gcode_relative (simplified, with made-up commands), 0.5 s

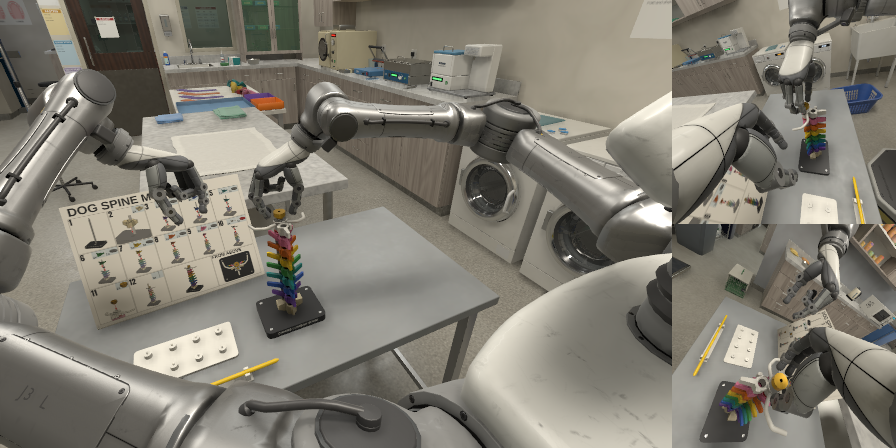R 638 123 1054, 0 0 -100, 34 94 0, 36, tips 14 24 134, 26 76 136, 7 77 135, -11 43 72. L 648 295 1086, -30 -17 -94, -50 87 0, 21, tips 14 -24 134, 17 -76 136, 7 -47 80, -11 -43 71. Base. Camera 21 287 1394, 77 -37 -51, -43 -90 0

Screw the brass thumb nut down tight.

T1 G91 G1 X-0.1 Y0.8 Z-1.4 A0.0 B0.0 C0.0 S27.7
T1 M100 (thumb) 1.2 4.9 0.0
T1 M100 (index) 0.0 -6.0 0.0
T1 M100 (middle) 0.0 -5.1 0.0
